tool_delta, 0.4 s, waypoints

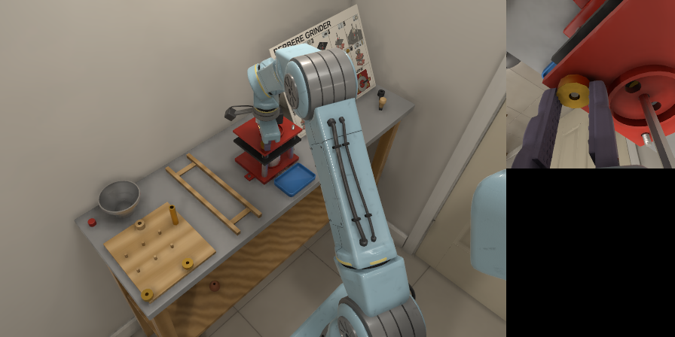R 33 755 790, 0 100 0, -19 0 98, 25. Base. Camera 1705, 0 74 67, 100 0 0

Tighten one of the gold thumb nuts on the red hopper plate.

R491496500500500608475 B500500500
